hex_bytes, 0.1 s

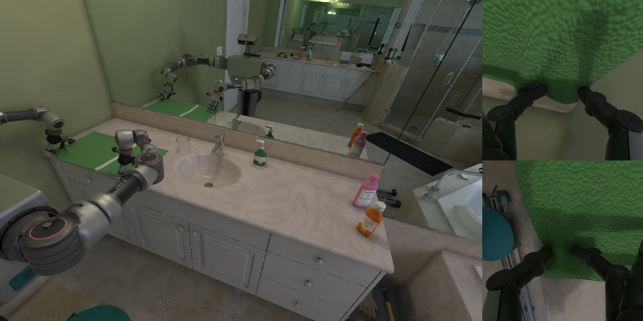R -562 776 936, -16 99 7, 35 -1 94, 20, tips 0 -21 144, 23 97 134, 0 17 146, -23 101 130. L -1064 776 1117, -39 91 16, -18 9 -98, 35, tips 0 27 145, 23 -103 129, 0 -25 147, -23 -102 129. Base. Camera 795, 4 57 82, 100 -7 0

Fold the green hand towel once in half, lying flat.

800800800800800800D45800800800800800800800800800800800800800800800800800800BF2800800800800800800800800800800800800800800800
